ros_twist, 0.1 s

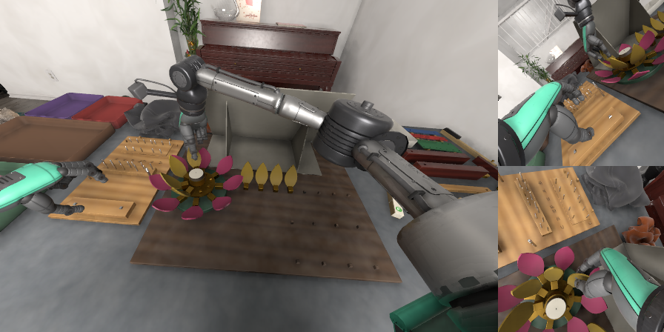R 568 2 96, -46 -2 -89, 88 16 -46, 0, tips 14 40 124, 21 53 125, 7 52 125, -10 43 56, -22 41 51. L 491 239 96, 33 -26 -91, -71 57 -42, 58, tips 15 -10 124, 24 -84 125, 6 -83 126, -10 -41 66, -21 -39 60. Base. Camera 173 -26 429, 66 -25 -70, -29 -95 6

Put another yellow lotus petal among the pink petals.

right_twist: {linear: {x: 0.006, y: 0.009, z: 0.001}, angular: {x: 0.00, y: 0.00, z: 0.00}}
right_gripper: {position: 0.000}
right_thumb: {thumb_x: 0.000, thumb_y: 0.000, thumb_z: 0.000}
right_index: {index_x: 0.000, index_y: 0.000, index_z: 0.000}
right_middle: {middle_x: 0.000, middle_y: 0.000, middle_z: 0.000}
right_ring: {ring_x: 0.000, ring_y: 0.000, ring_z: 0.000}
right_little: {little_x: 0.000, little_y: 0.000, little_z: 0.000}
left_twist: {linear: {x: 0.000, y: 0.000, z: 0.000}, angular: {x: 0.00, y: 0.00, z: 0.00}}
left_gripper: {position: 0.059}
left_thumb: {thumb_x: 0.000, thumb_y: 0.000, thumb_z: 0.000}
left_index: {index_x: 0.000, index_y: 0.000, index_z: 0.000}
left_middle: {middle_x: 0.000, middle_y: 0.000, middle_z: 0.000}
left_ring: {ring_x: 0.000, ring_y: 0.000, ring_z: 0.000}
left_little: {little_x: 0.000, little_y: 0.000, little_z: 0.000}
cmd_vel: {linear: {x: 0.000, y: 0.000}, angular: {z: 0.00}}
